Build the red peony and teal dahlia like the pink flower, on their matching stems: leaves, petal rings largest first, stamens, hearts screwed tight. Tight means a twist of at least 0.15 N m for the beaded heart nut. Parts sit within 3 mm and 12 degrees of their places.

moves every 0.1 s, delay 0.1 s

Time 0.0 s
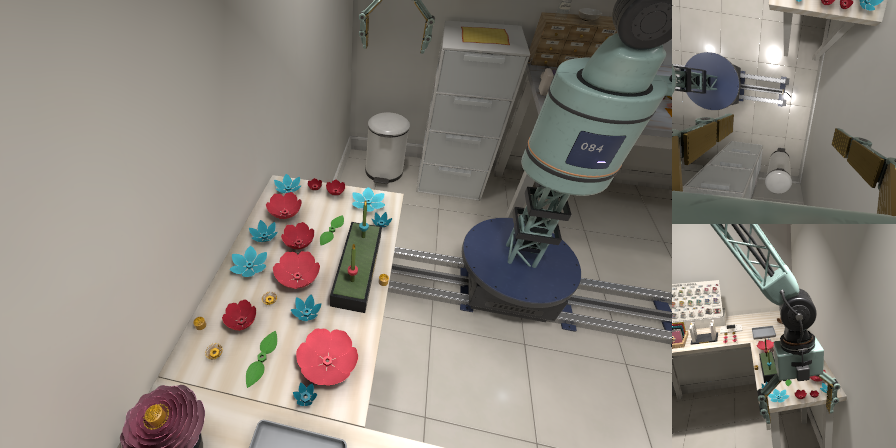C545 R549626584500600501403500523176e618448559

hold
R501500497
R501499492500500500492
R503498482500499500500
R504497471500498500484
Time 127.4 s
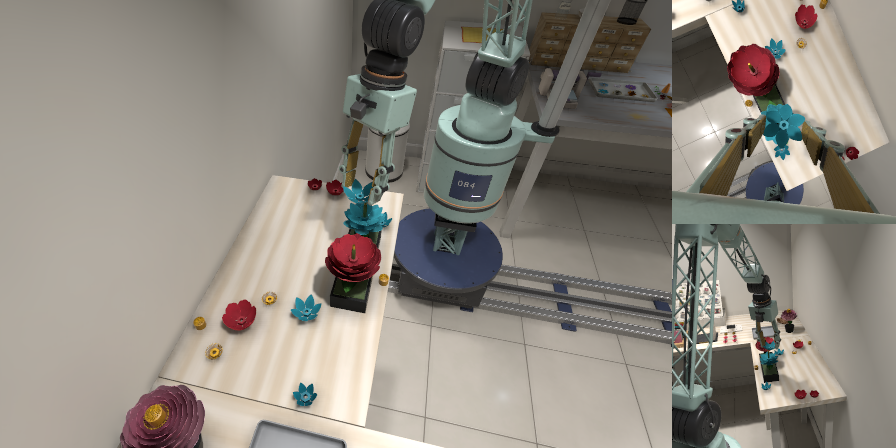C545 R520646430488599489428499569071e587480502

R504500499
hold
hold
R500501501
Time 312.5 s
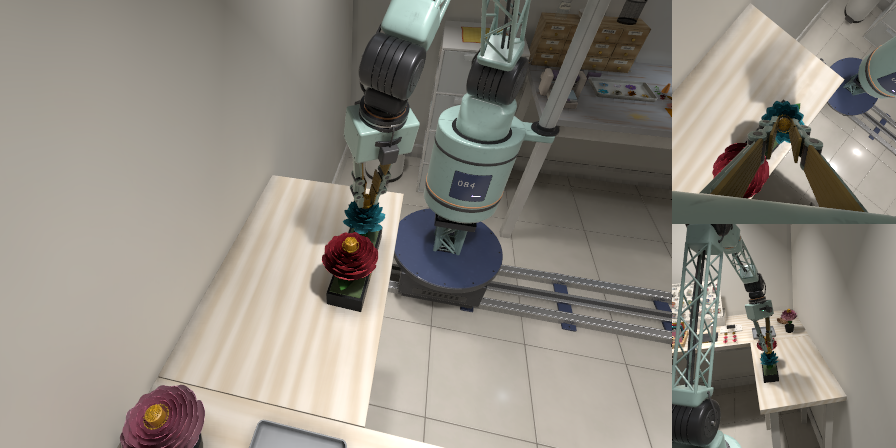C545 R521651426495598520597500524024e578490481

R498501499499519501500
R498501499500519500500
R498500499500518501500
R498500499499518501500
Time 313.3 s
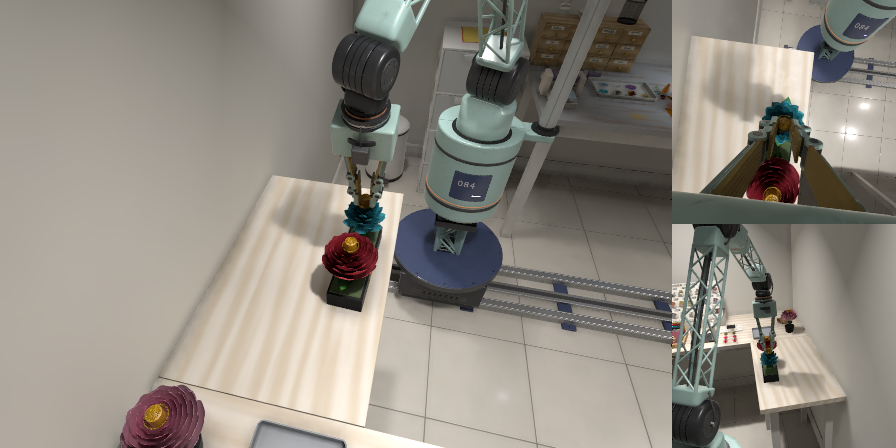C545 R520651426506598519596500472024e572493480

R499500499500504501500
hold
hold
R499500500500500500514
R499500500499500500510
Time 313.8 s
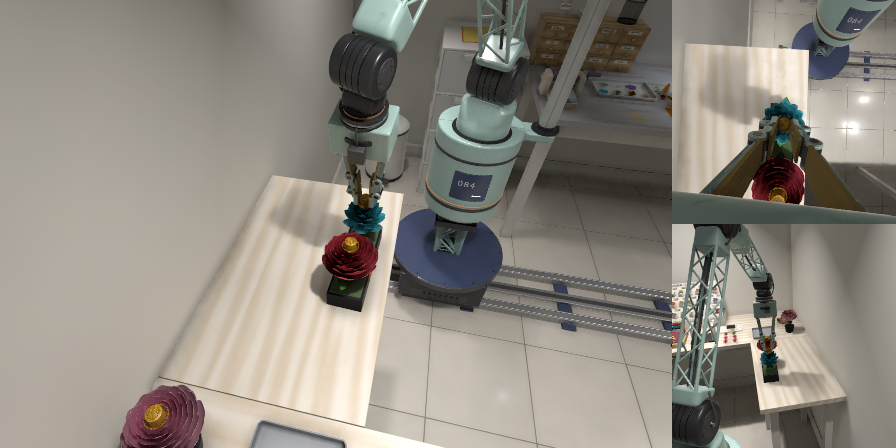C545 R520651426506598520595500468024e572493480

hold
R499500499500499501500
hold
hold
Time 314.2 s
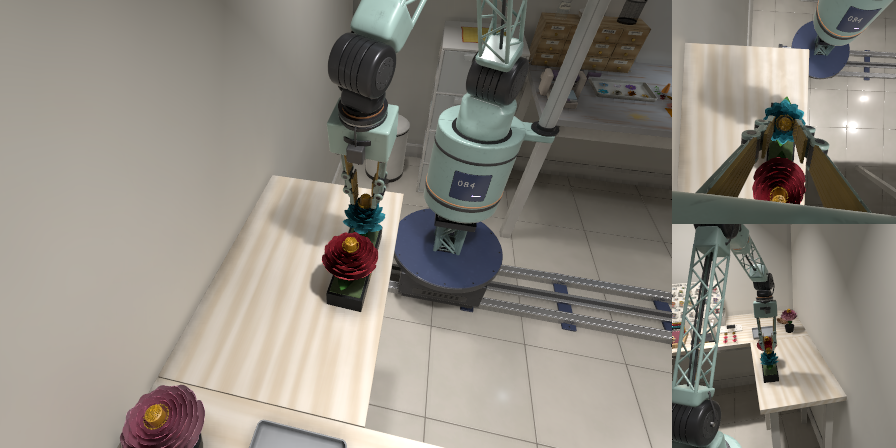C545 R519651426506598519595500468038e572493480

hold
hold
R500500501499499500500
R500499502496497501500
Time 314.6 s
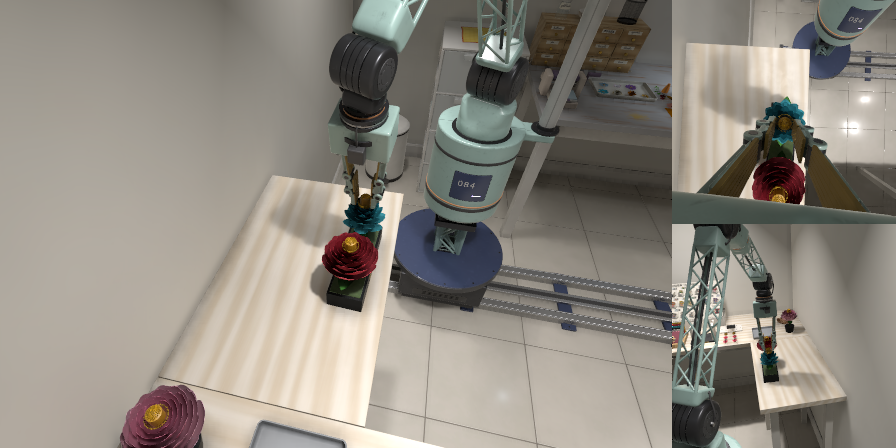C545 R519651426506598519595501469034e572493481

R501499503494493502500
R501499503492488502500
R501500502491485502500
R501499503491484501500
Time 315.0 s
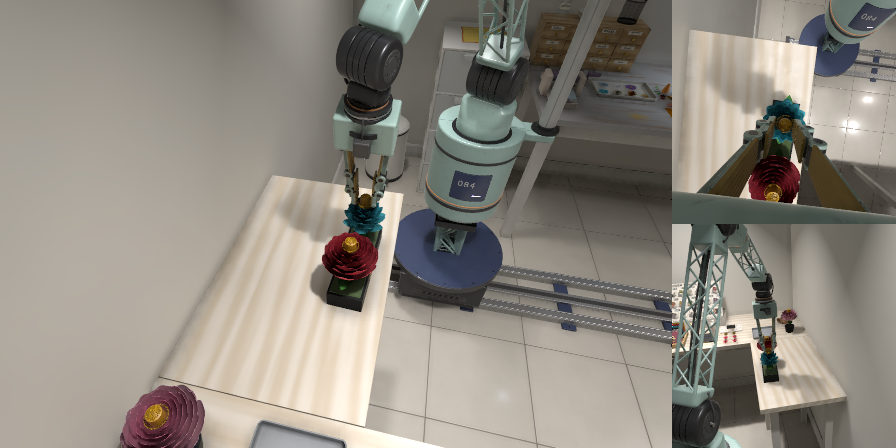C545 R520651427502599510598500482034e576488487

R501499502492483501500
R500499502494482500500
R501499502496478499500
R500500500498472500500
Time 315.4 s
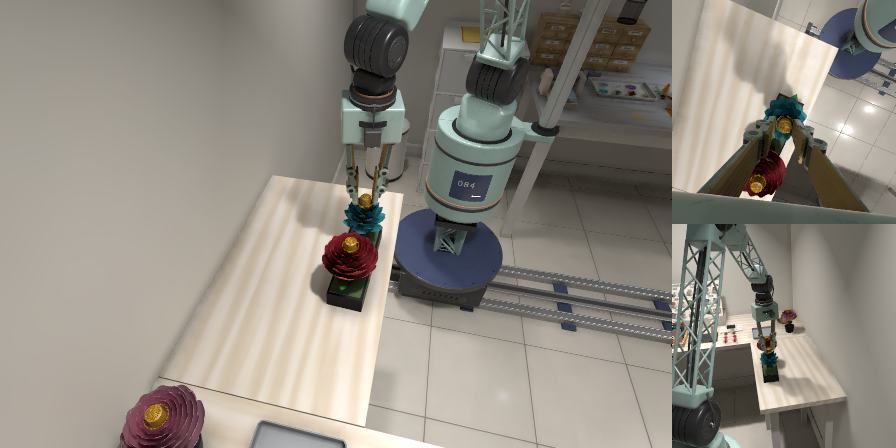C545 R521651428500600500600500509034e578486493

R500500499500467500500
R500500500500464500500
R500500500500462500500
R501499500500461500500
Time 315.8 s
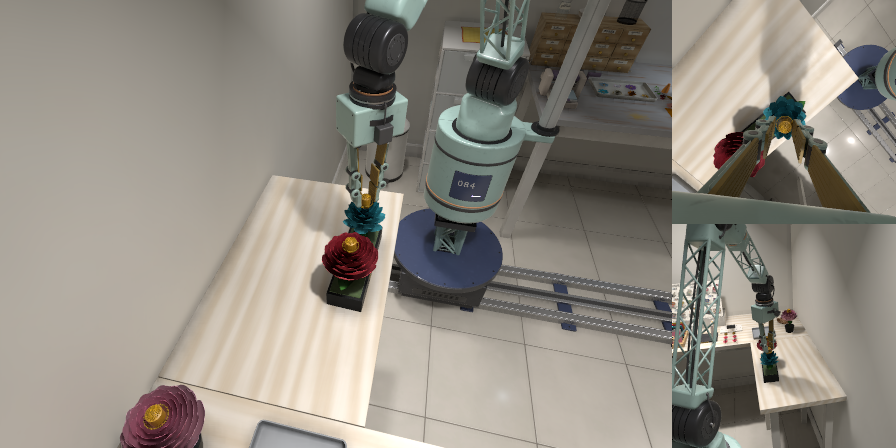C545 R521651428500600499582501558034e578485493

R500500499500460500500
R500500500501461500500
R500500501500461500500
R500500500500461500500
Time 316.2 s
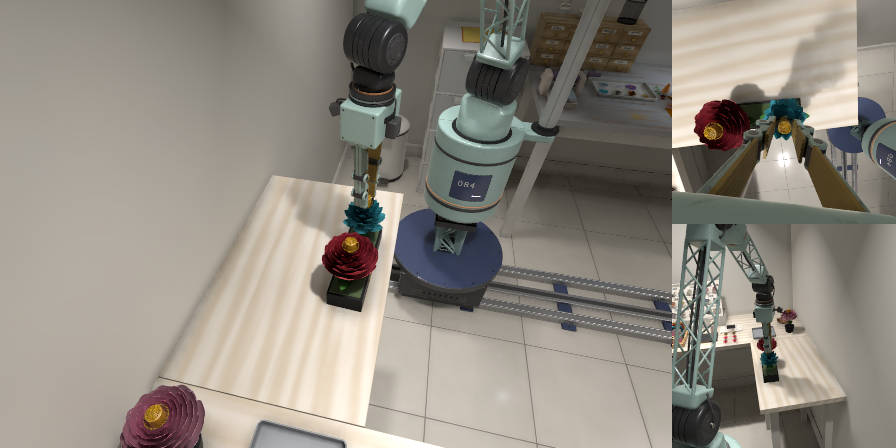C545 R521650429500600500534500594034e578485493

R500500500500461500500
R500500499500461500500
R500500500500461500500
R500500500500461500500
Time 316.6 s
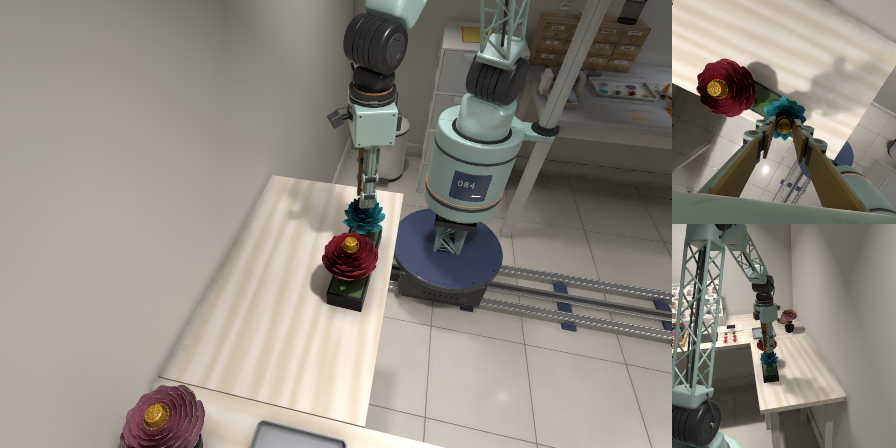C545 R521651429501600500475500597034e578485493

R500500501500461500500
R500500501500461500500
R500500500500461500500
R500501499500461501500
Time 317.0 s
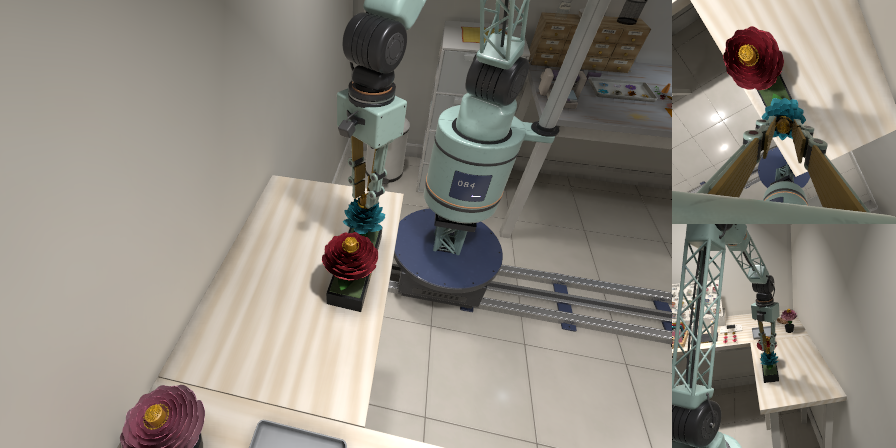C545 R521651430501600500424501565034e578485493

R500500500500461501500
R500500501501461500500
R500500501501461500500
R500500500500461500500
